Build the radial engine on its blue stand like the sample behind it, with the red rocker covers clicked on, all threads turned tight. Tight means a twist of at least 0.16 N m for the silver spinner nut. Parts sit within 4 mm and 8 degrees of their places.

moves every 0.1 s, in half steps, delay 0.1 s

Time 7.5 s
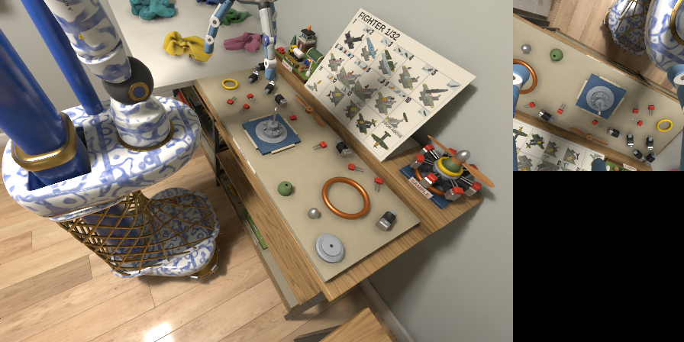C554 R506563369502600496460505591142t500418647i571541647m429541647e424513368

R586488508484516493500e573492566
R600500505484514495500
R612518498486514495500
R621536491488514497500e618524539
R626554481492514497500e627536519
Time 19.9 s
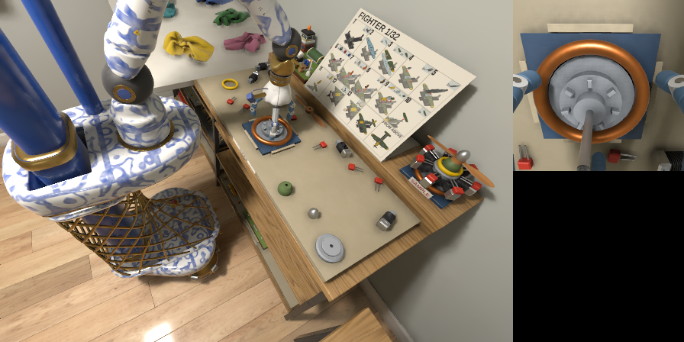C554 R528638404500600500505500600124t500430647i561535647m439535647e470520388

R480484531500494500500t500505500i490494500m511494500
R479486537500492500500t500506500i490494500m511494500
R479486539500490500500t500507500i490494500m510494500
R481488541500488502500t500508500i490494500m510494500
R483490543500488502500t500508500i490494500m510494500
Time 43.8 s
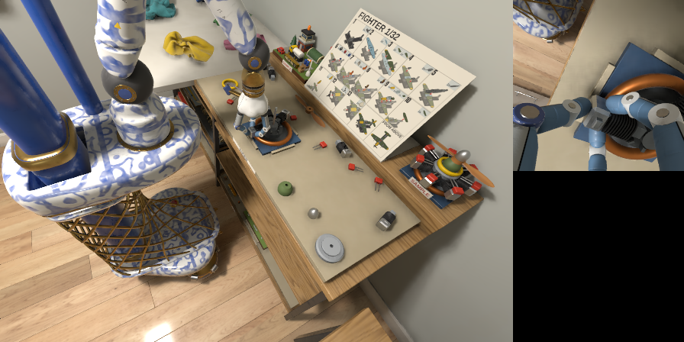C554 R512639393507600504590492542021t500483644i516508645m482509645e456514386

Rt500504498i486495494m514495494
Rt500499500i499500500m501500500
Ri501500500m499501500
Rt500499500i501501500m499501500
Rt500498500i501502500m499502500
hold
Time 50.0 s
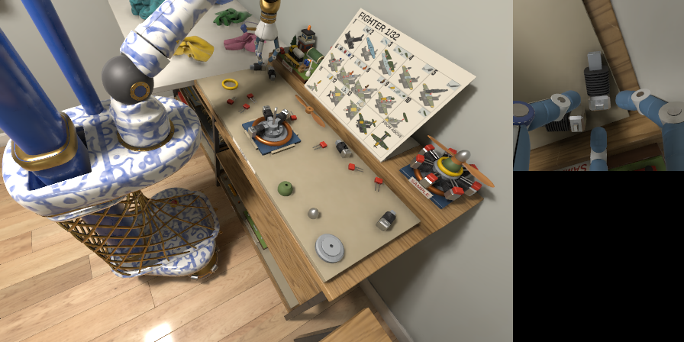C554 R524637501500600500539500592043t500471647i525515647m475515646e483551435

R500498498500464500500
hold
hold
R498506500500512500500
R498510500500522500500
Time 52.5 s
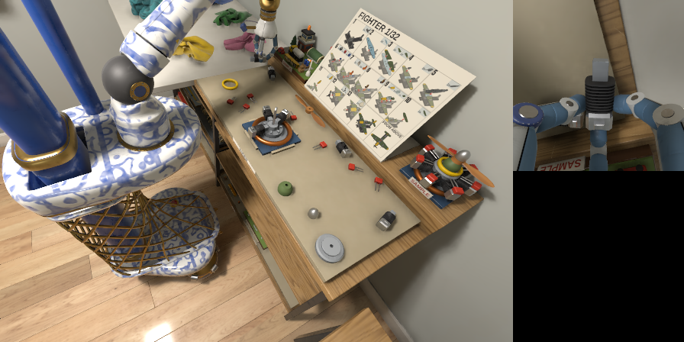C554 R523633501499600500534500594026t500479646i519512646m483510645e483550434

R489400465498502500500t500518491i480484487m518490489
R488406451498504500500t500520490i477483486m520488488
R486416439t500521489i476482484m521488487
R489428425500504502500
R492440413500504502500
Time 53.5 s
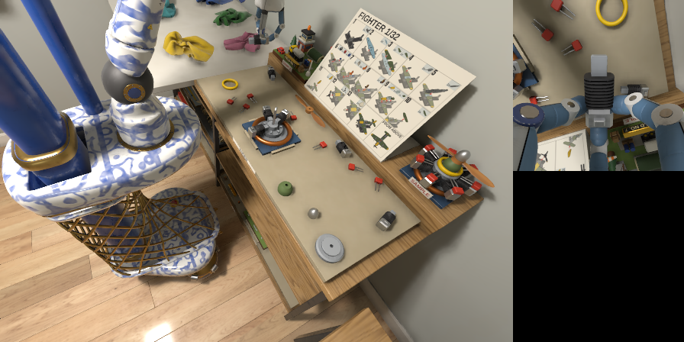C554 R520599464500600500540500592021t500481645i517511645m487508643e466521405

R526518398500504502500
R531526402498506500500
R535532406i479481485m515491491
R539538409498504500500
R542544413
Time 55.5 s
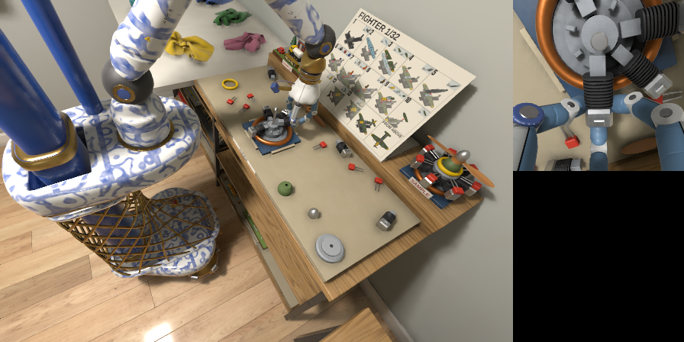C554 R547634402498600499549502587021t500481645i518510645m487508644e481526388

R508502501496506506500e516512497
R504510500e514510497
R502516498t501520489i480479484m511493493
R500516500
R500514500
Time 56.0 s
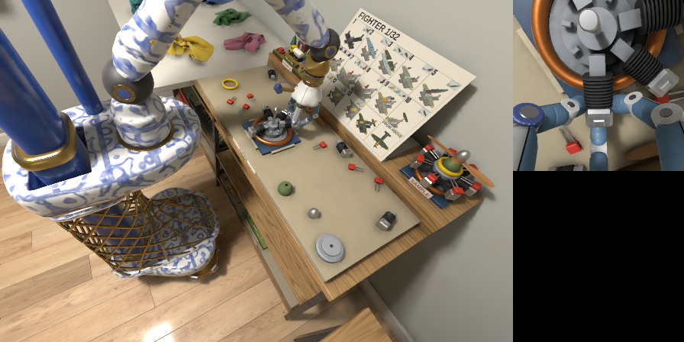C554 R548637402495600497551505586021t500481645i518510645m487508644e485529388

R498514500t501520489m510493494
R500512498
R500506500
R500502500
hold
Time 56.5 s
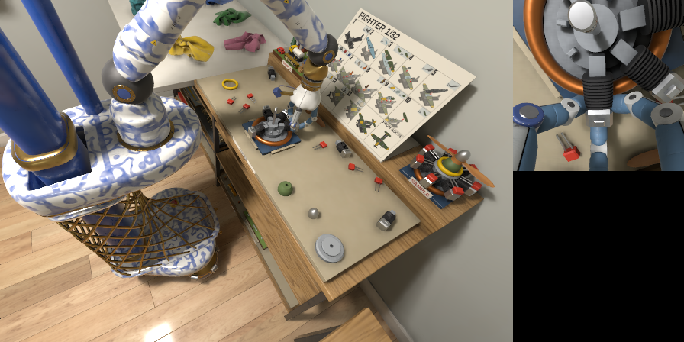C554 R548639402495600497551505586021t500481645i518510645m487508644e487530388

Rt501520489m509493495
Rt501515492i483487489m507495496
Rt500505498i494494497m502498499
Rt500499500i501500500m500501500
Rt500499500i501500500m499501500
Rt500499500i502500500m499501500
Rt500499500i501500500m498501500
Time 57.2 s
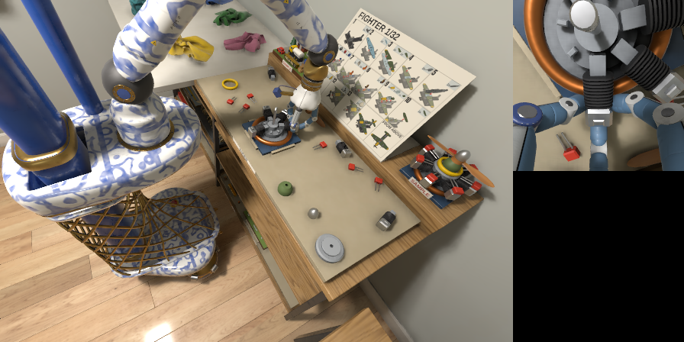C554 R548639402495600497551505586024t500479646i519511646m486509644e487530388

R498498500
R498482500
R500466502t500498500i502500500m498501500
R499454508t500493500i506502500m493504501
R497452518t500493500i506503500m492504501
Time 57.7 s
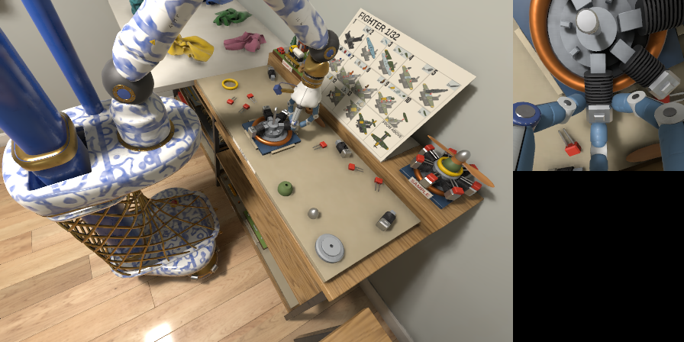C554 R548636402495600497551505586028t500477646i521512646m484510644e485529388

R493462546500504500500t500495501i504503501m493504502
R488472575500506500500
R485482593500508500500m497501501
R483490599502512498500
R483496601502514498500
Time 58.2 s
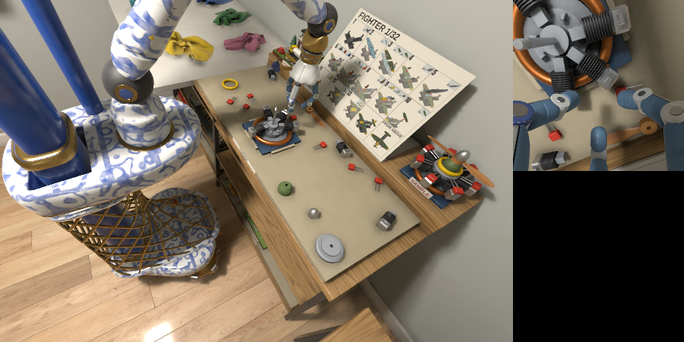C554 R546626417495600497555505584043t500470647i526515646m475514646e481527394

R482500603502514498500
R484504603500516498500
R483504601500516498500
R483508601502516498500
R483510601502516496500
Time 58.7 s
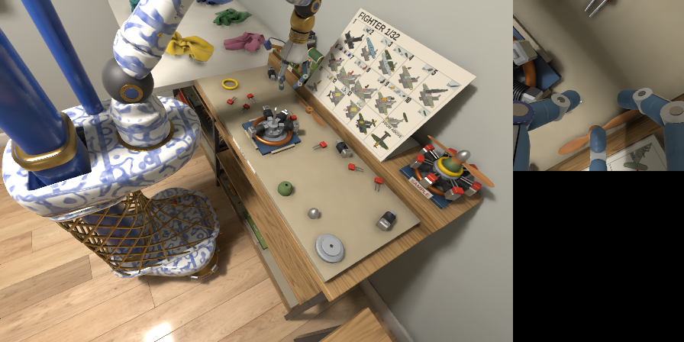C554 R542627442496600498565504576044t500470647i526515647m474514646e481530406

R485512599502516496500
R483512601502516498500
R483514599502514498500
R485518599502512496500
R485520593502510498500
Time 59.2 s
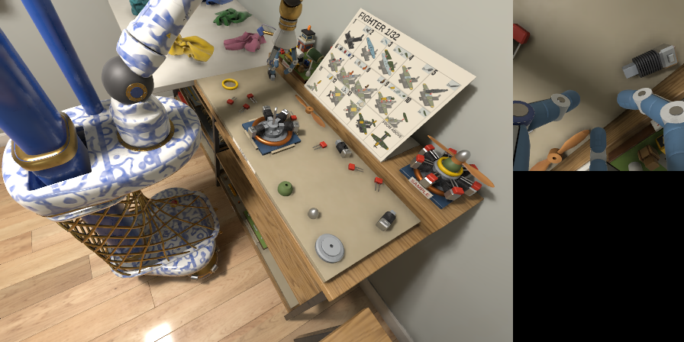C554 R536630473498600499577502564044t500470647i526515647m474514646e483538421

R486520583502508498500
R489520563
R493516542
R497508520502500500500
hold
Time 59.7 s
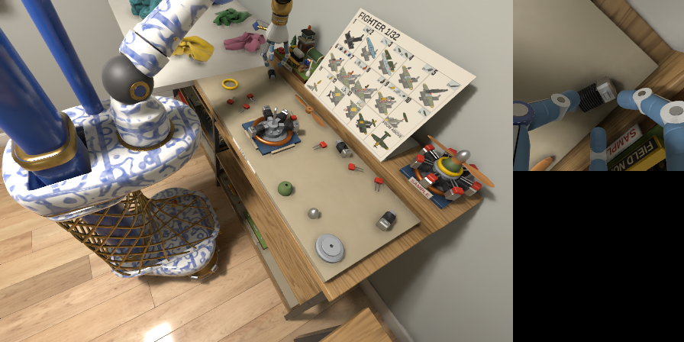C554 R533635493499600499580501559044t500470647i526515647m474514646e483550433

hold
hold
R500512500
R500526500
R500534500
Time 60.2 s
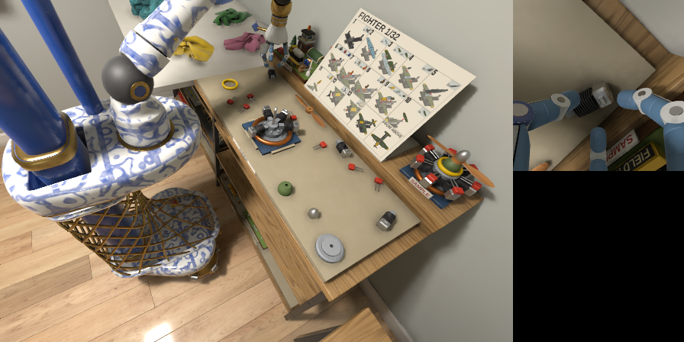C554 R533637493499600500581501559044t500470647i526515647m474514646e484550434

R500534500t500503500i498499500m502499500
R500528500t500505500i496498500m504498500
R500520498t500505500i496498500m504498500
R500510498t500505500i496498500m504498500
Rt500505500i496497500m504498500
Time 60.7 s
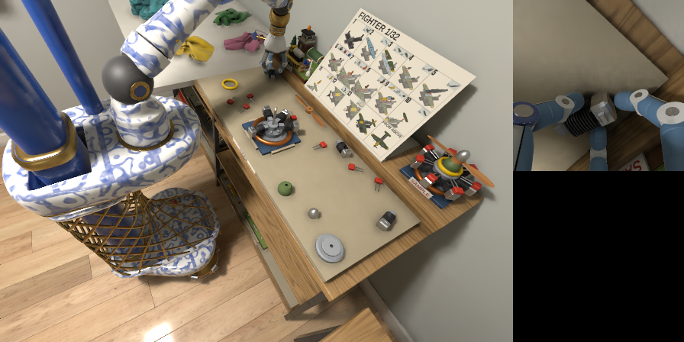C554 R533645493499600500581501559036t500475647i523513647m478513646e485553435

R500500500t500503500i496497500m504498500
Rt500499500i496497500m499500500
Rt500505498i496498498m505497498
Rt500514494i486492493m515491492
Rt500518492i482490490m521488489
Rm519487490
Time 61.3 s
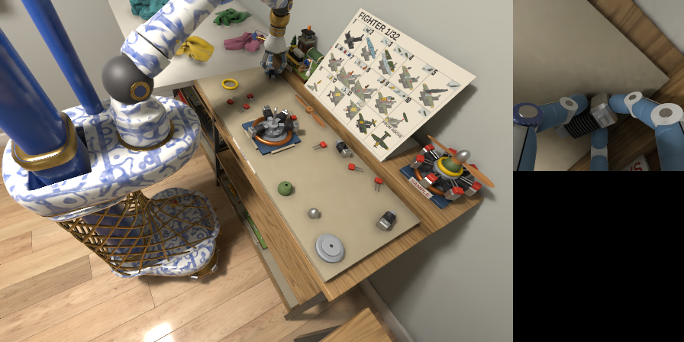C554 R533645493499600500581501559028t500479646i518510646m480513646e485553435

R500496500
R500482498
R497464490500496500500
R491450465500490500500
R486442441500484500500
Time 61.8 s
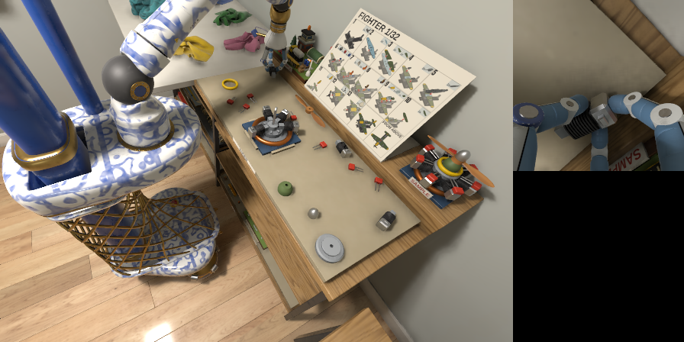C554 R533640492499600500579501561027t500479646i518510646m481513646e484551434

R482446420500478500500t500516493i483491491m519486489
R478456410500472500500t500518492i480489489m522484487
R475464404498464502500t500520490i478488487m524483485
R475470400498460502500t500521490i477487486m525482484
R475478398498458502500
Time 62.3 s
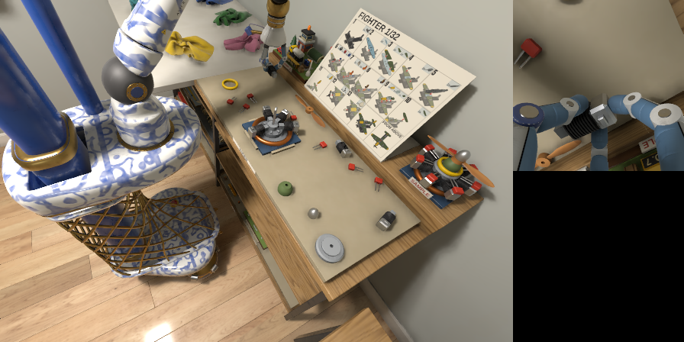C554 R527628469500600500561500580026t500480646i517510645m481512646e477532417

R475482398498456500500t500521489
R475488398498456500500
R475492396498456502500
R473496396498458502500i482491489m522482485
R473502398498460502500
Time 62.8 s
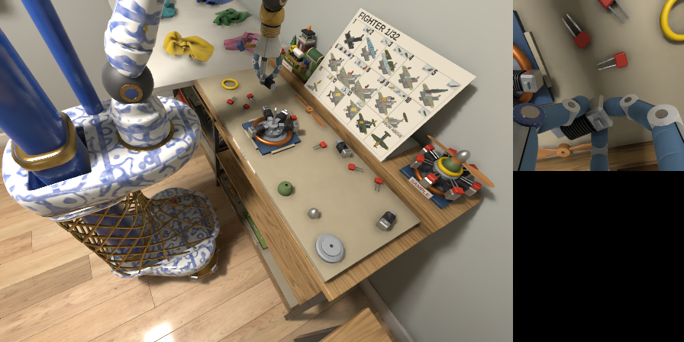C554 R520624441500600501524499597021t500481645i514508644m483511645e466520399

R475510400498464502500
R477518400498468502500
R478526410498474500500
R481532424498482500500
R488532449498488502500
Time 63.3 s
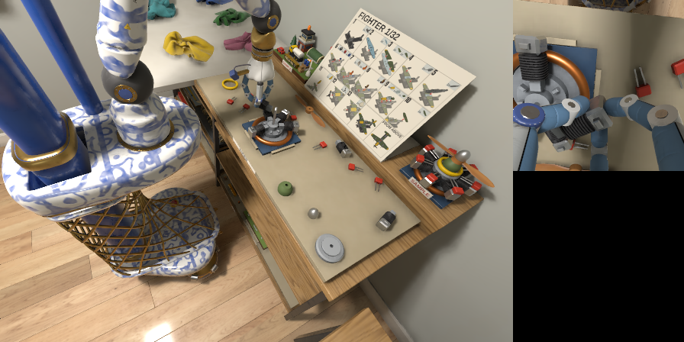C554 R514629415500600501494499600021t500481645i513508644m483511645e457515389

R492528469i483491489m522481484
R497516486500498500500
hold
hold
R500498502
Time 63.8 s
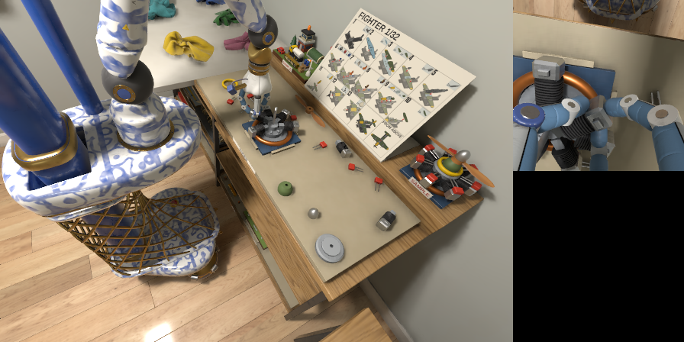C554 R512634409499600501490499600021t500481645i513508644m483511645e458515388

Rt499519490i484491490m521481484
hold
R498500500498500498500
R496500502496500494500
R494502502497498492500t499519490i485491491
R492502501497498492500
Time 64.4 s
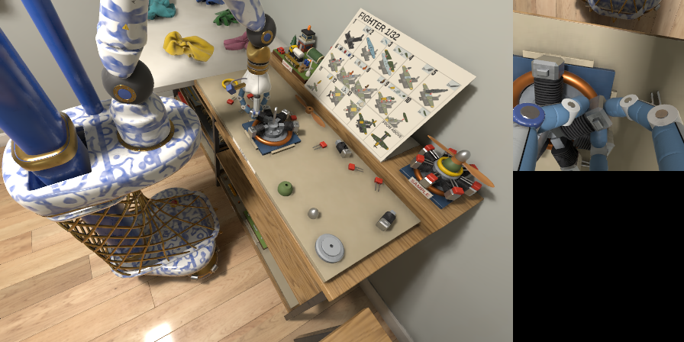C554 R512634409502600499490501600021t500481645i513508644m482511645e456515388

R494506502496498494500
R498514500
R500518500
R500516500t499519490i486492492m521480484
R500514500
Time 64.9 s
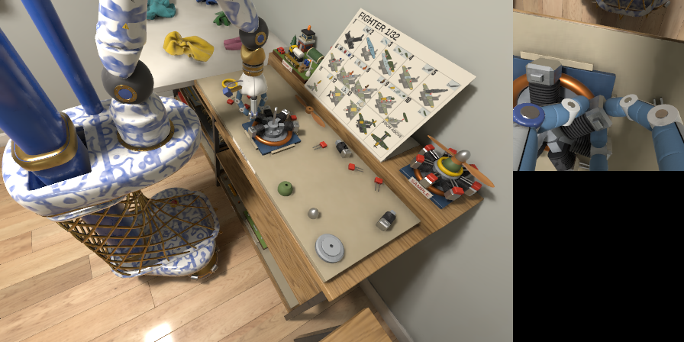C554 R511637409506600497489504599021t500481645i513508644m482511645e456515389

R500514500
R502512500
R500504500
hold
hold
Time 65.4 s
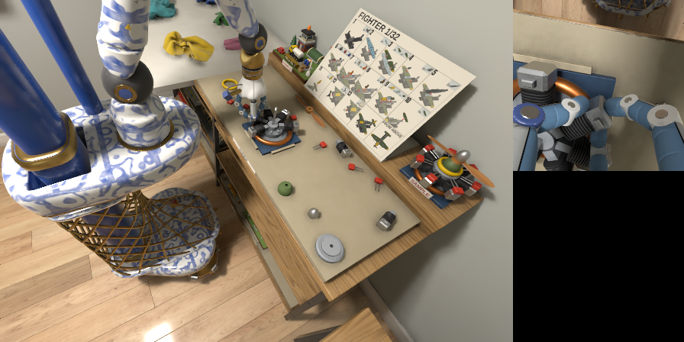C554 R511639409506600497489504599021t500481645i513508644m482510645e458515389

Rt499510495i493496496m512490493
Rt500501500i499500500m501500500
Rt500499500i501500500m499500500
Rt500499500i501501500m499500500
Rt500498500i502501500m499500500
Rm499500500
Rt500498500
hold
R502490500
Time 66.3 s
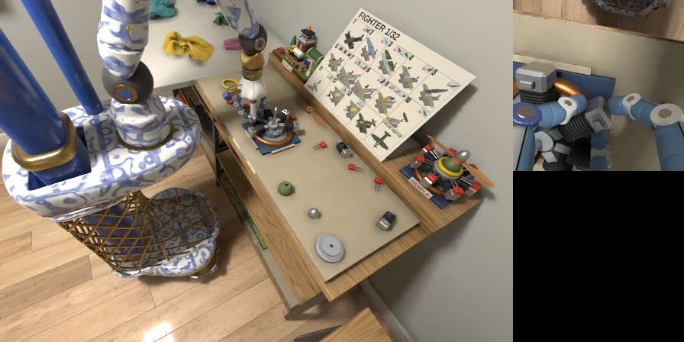C554 R511640409506600497489504599027t500478646i516509644m480512646e459515389

R500474500m499499500
R502452498500502500500t500498501i500500502m503497501
R504428496500508500500m507495501
R519418493502516500500i499499502m503498501
R539418487502524500500i497498501m505497500
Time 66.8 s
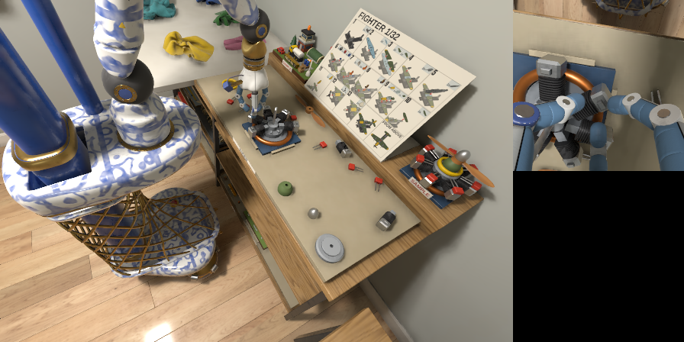C554 R511632409506600497490504599028t500476646i516510646m481511646e451513388

R564432479502534500500t500506498i494497497m506497497
R580456472502542500500t500514495i485491491m516491491
R591478466502548500500t500504500i499499500m501500500
R597494465502552500500t500501502
R597506465502556500500t500499503i506504504
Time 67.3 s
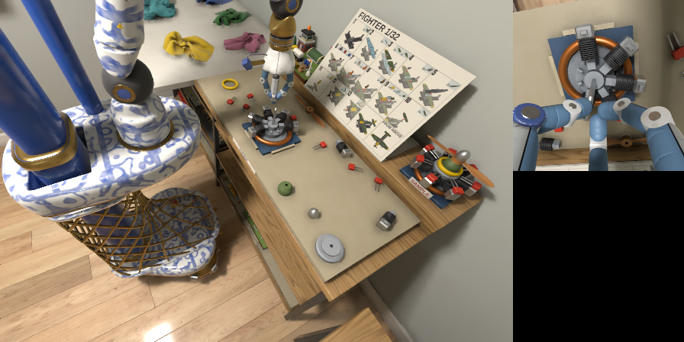C554 R529614403505600497525501597005t500485644i507504642m493504643e456514387

R595516465502558500500t500503501
R595522465502558498500t500507496i491495495m509495495
R595526467502558498500t500502500i500500501m499500501
R593532467504558500500i502501501m498501501
R591536466504554500500t500498502
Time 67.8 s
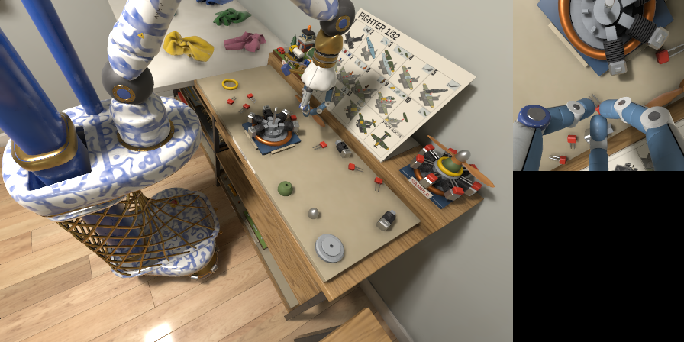C554 R555618394502600498571500570005t500487645i508505644m492505644e479525387

R591538468502550498500
R591540468502546498500
R586542470502538498500
R580542472502530498500
R566538477502522498500
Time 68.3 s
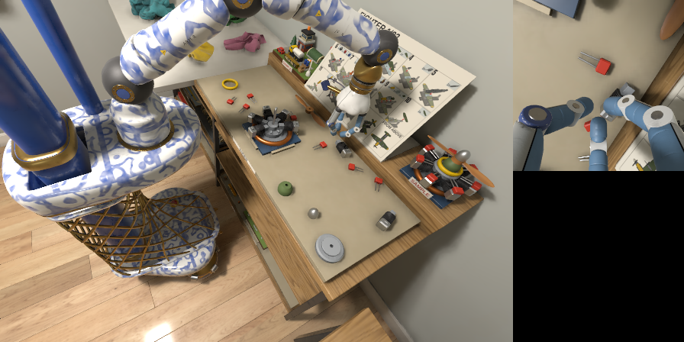C554 R579628385499600500595501532014t500485647i513507646m487507646e501545386

R547530483500512498500
R527520492500504498500
R510508497
hold
hold
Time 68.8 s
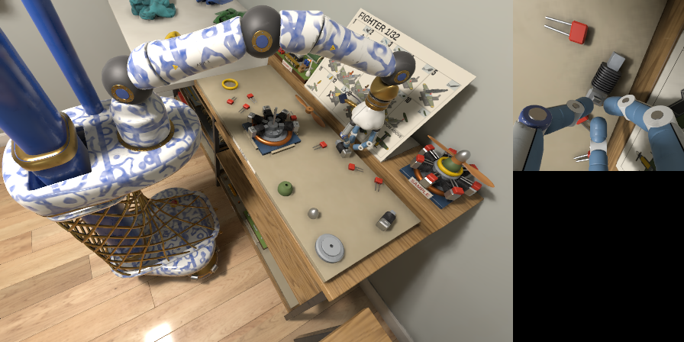C554 R590635382499600501598500521014t500485647i513507646m487507646e510561383

hold
R500512500t500505500i496498500m504498500
R500526502
R500526502t500505500i496498500m504498500
R500520500500502500500t500505500i496497500m504497500
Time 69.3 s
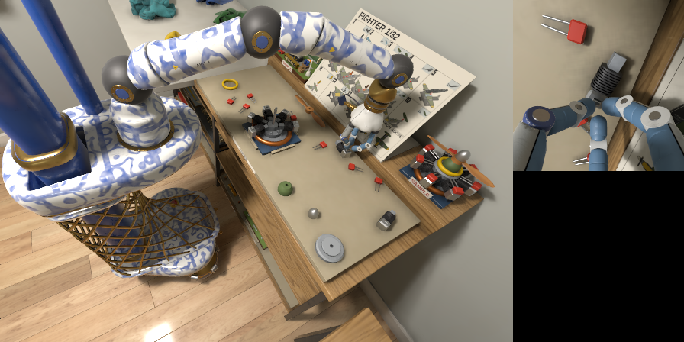C554 R590638382500600501598500521008t500489647i511506647m490506647e510561383

R494510502t500505500i496497500m504497500
R488506503t500504500i495497500m504497500
R483506507t500503498i495497497m505497497
R479506509t500504497i493495495m508494495
R479506509
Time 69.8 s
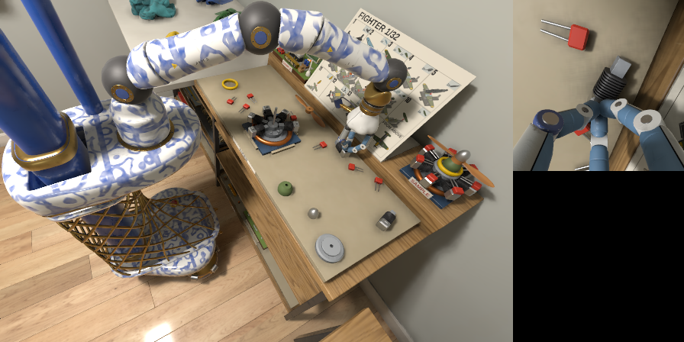C554 R588640382500600501598500520000t500494647i507505648m492506648e509559384

R486504505m506495496
R492500503i494496496
R496496502t500503498i495497497m504496497
R498490502t500501499i498499499m501499499
R500486500t500497500i503501500m497502500
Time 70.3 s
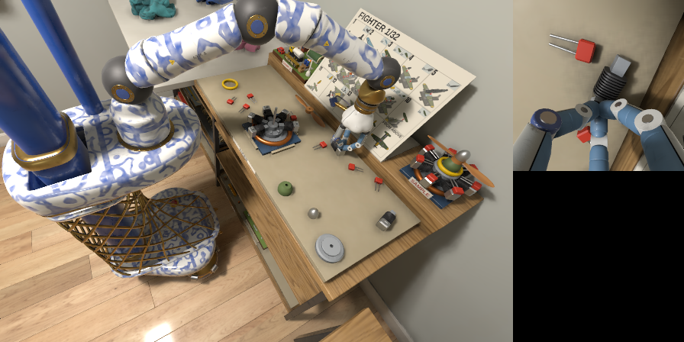C554 R585640383500600501598500520000t500493646i506504646m493504646e507555385

R500488500500512500500t500491500i508504500m492504500
R500494502500526500500t500486500i512506500m488506500
R500496504500532500500t500483501i515508501m485508501
R500498502500532500500t500485501i513508501m487507501
R498498502500532500500i509505500
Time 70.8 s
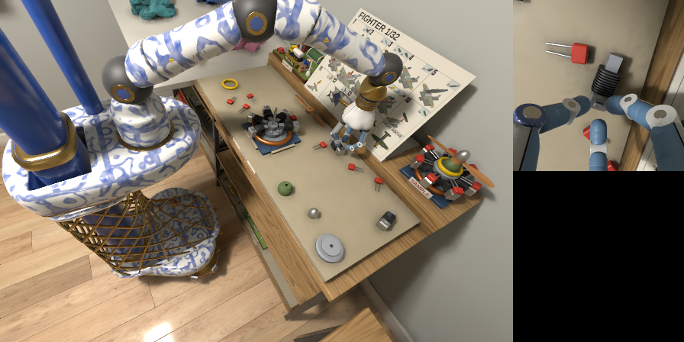C554 R585638384500600500600500505025t500479646i517510646m483510646e507554386

R498498502500532500500t500496500
R500496502500530500500
R500498502500528500500
R498498500500518500500
hold
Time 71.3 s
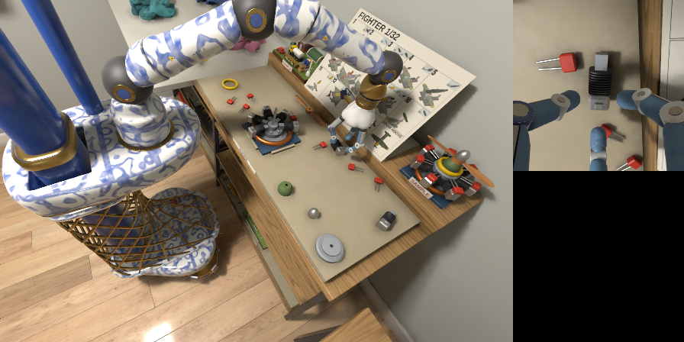C554 R585637384500600501597500476043t500470647i526515647m474515647e507554388

R500500500
R502500500500500500500
hold
hold
R500518502
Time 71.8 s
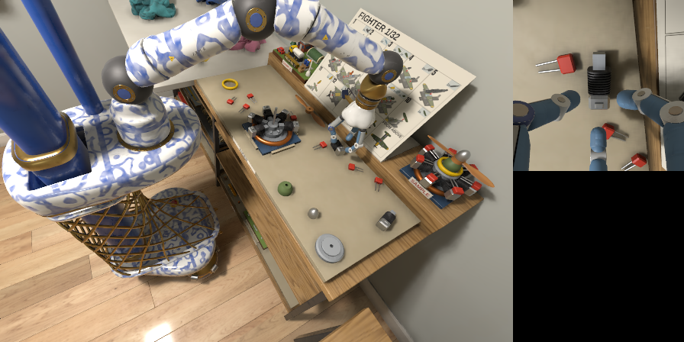C554 R585637384500600501596500473044t500470647i526515647m474515647e507554388

R500536506t500503500i498499500m503498500
R502538504t500505500i496498500m505497500
R500530502t500505500i496498500m505497500
R500516500t500505500i496498500m505497500
R500506500t500505500i496498500m505497500
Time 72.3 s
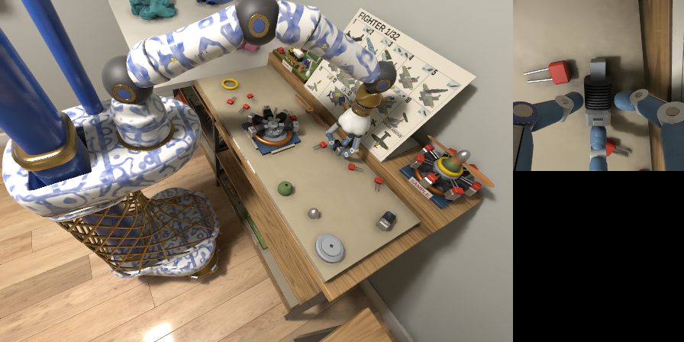C554 R585644385500600500596501473036t500475647i523513647m478512647e508557388

Rt500505500i496498500m506497500
Rt500504498i494497498m506497497
Rt500512494i484490492m516491491
Rt500520490i476485485m524486484
Rt500521489i475484483m523486484
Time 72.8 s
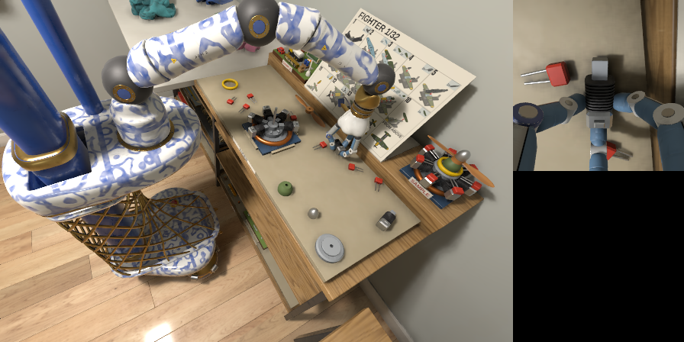C554 R585645385500600501596500473027t500478646i520512647m483510646e508557388

Rt500516492i481486488m515491491
R500496500500498500500t500512494i486489492m511494495
R498482500m511495495
R496464500500498500500i486488492
R488440501500494500500
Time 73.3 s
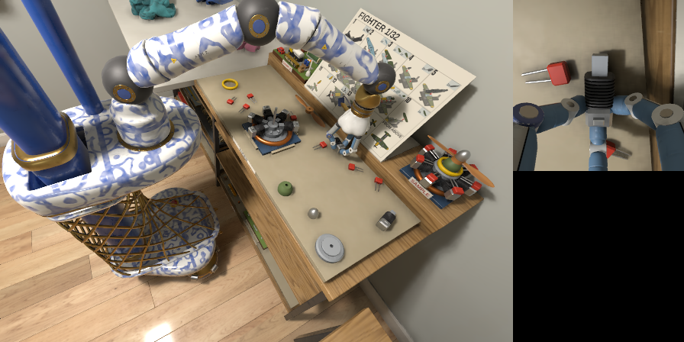C554 R585644385500600501596500474021t500480645i517511645m487507644e508556388

R478424502500490500500
R460420503500486500500
R444424504500482500500t500514493i485486490m512493493
R427438505500478502500
R415454506500476502500t500516492i482485488m514492492
